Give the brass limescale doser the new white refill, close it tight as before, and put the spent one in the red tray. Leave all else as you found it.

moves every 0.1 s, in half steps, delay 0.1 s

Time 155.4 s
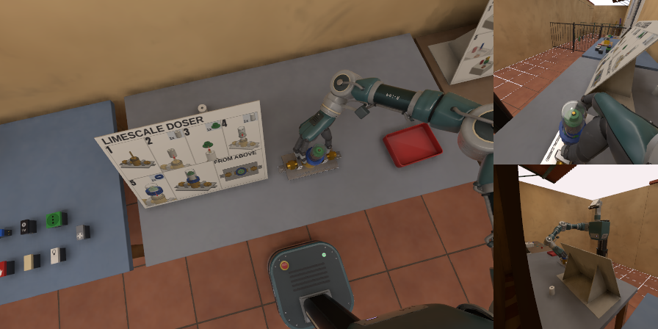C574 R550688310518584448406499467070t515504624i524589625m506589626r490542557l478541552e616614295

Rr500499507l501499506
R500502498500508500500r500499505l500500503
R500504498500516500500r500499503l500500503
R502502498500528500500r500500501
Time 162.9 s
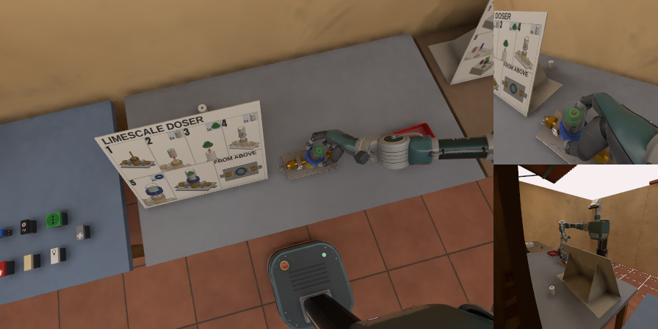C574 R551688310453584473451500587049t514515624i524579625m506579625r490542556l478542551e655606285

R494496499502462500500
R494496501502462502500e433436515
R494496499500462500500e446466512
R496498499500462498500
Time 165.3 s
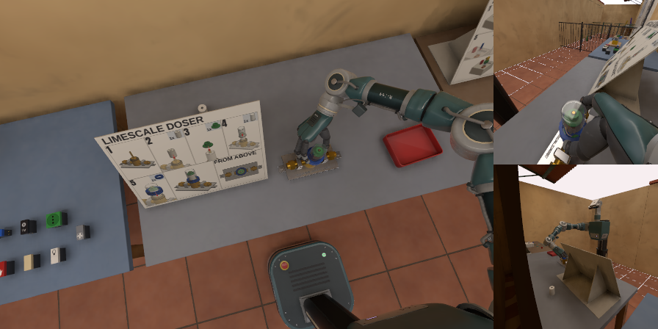C574 R551688310522584450409500459050t515514624i524578625m506579625r490543556l478542551e613614295

R498492498
hold
R498490498
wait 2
Rt503525495i498488498m500488497
R498492498t501509499i499496499m500496499
Rt500499500i500501500m500501500
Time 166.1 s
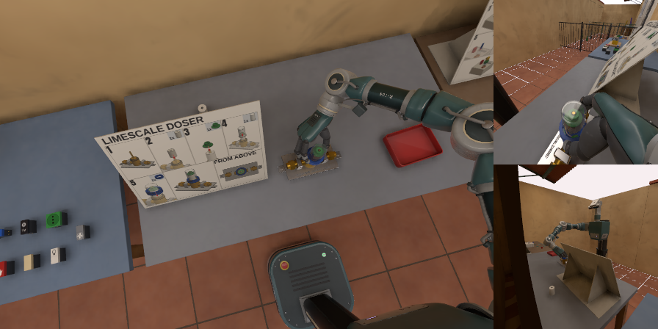C574 R551687310522584450409500459050t515514624i524579625m506579625r490543556l478542551e613613295

Ri501501500m500501500
Rt501499500i501502500m500502500
Rt501499500i500503500m500502500
Rt500494500i500505500m500505500r500499501l500499501
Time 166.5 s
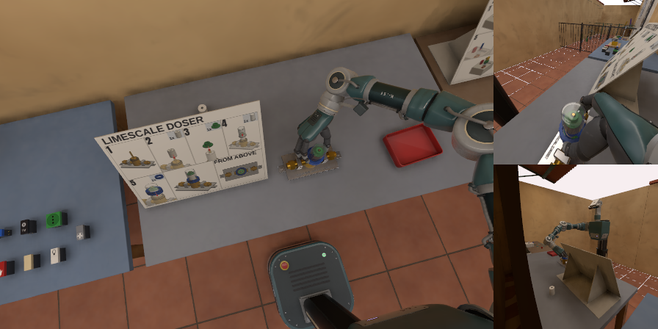C574 R550686310522584450409500459056t515511624i525581625m506581626r490543556l478542551e612613295

Rt500490500i499510500m500510500r500498504
R501500496t500492500l501498505
Rt500497500m501504500r500499507l500499503
Rl501499505
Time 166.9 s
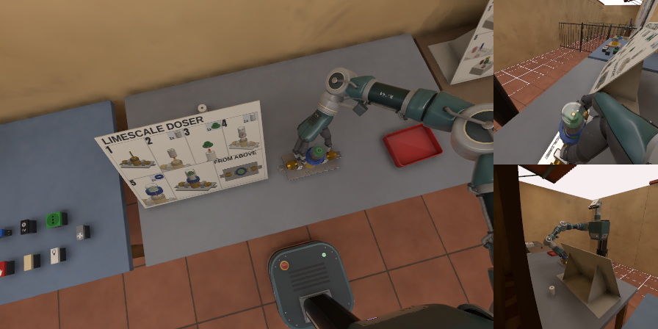C574 R550687310522584450409500459073t515502625i524590625m506591626r490541560l478540554e612613295

R500502498500508500500r500500504l500499504
R500504498500516500500r500500502l501499504
R502502498500526500500l500500502
R502500498500534500500r500500501
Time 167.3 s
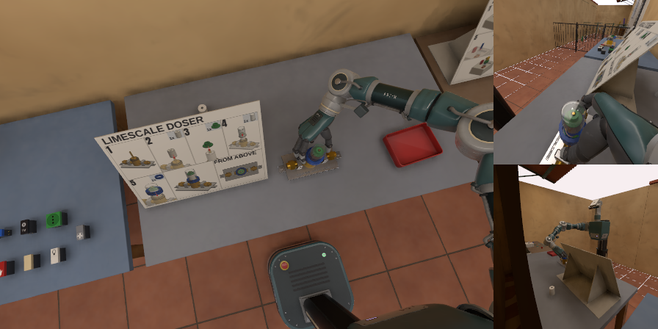C574 R550687310518584448406500466073t515502625i524591625m507590626r490540565l479539559e615613295

R502500498500538500500
R503498496500538500500
R503498496502538500500
R503498496502538500500
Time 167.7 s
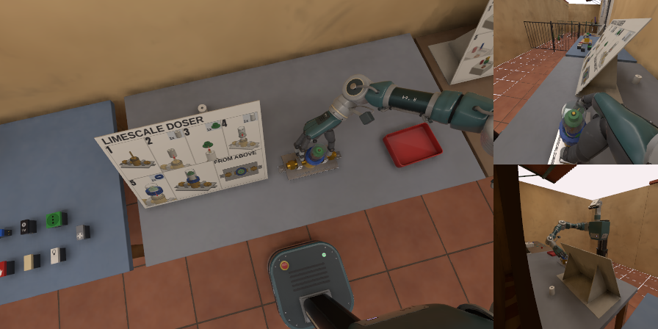C574 R551687310502584445400500496073t515503625i524591625m507590626r490540566l478539559e628609294

R503498496500538500500
R503498496500538500500
R502500498500538500500
R502498498500538500500
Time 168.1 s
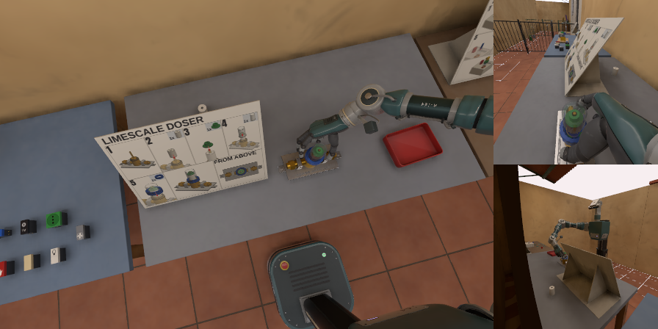C574 R551687310489584446402500520073t515503625i524591625m507590626r490540566l478539559e635607292

R503500496500536500500
R503498494502536500500
R503500494500538500500
R501498496500538500500
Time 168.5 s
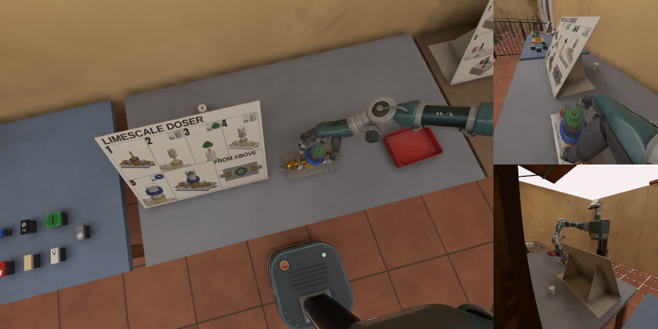C574 R551687310475584451411500546073t515503625i524591625m507590626r490540566l478539559e643603290

R501500496500538500500
R501500494502538500500
R501500494500538500500
R501498496500536498500
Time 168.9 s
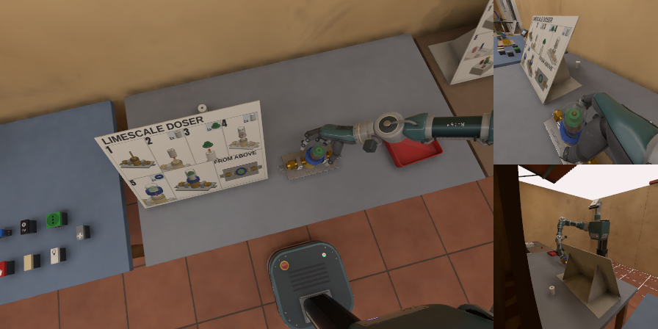C574 R551687310461583461430500571073t515503625i524591625m507590626r490540566l478539559e647597287

R501498496500536498500
R499498494500536500500
R501500494500538500500e504496499
R501500494502538500500
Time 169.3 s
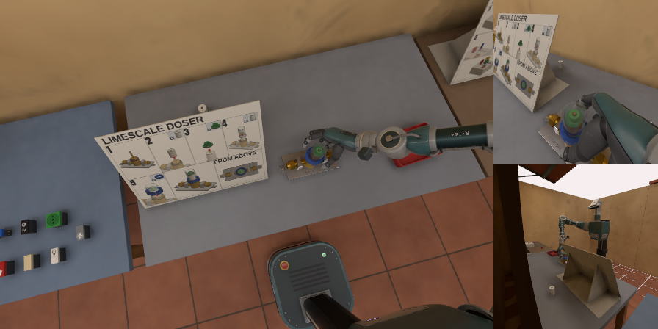C574 R551687310453583471448500585073t515503625i524591625m507590626r490540566l478539559e646594286

R501500492500538500500e506512501
R499500492500538500500e506518503
R499500494500536498500e510528503
R499500494500536498500
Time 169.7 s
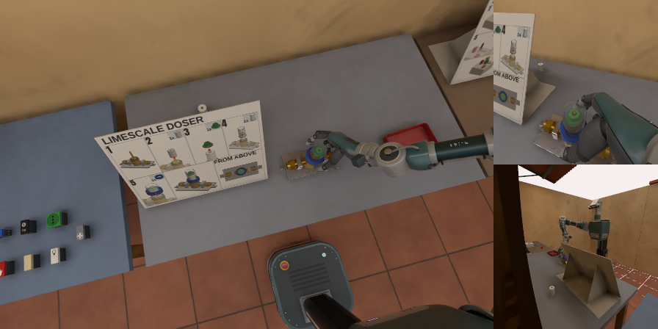C574 R551687310447583486474500597073t515503625i524591625m507590626r490540566l478539559e647596286

R499500494500538500500e503540507
R499500494500538500500e499544508
R499500494500538500500e497552508
R497500493502536500500e491552509
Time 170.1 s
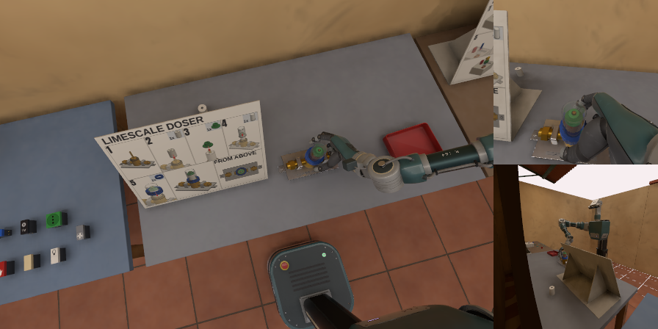C574 R552687309445584502504501600073t515503625i524591625m507590626r490540566l478539559e647606288

R497500493502538500500e484552510
R497500493500538500500e478548511
R497500493500538500500e472548510
R497498495500538500500e473552508
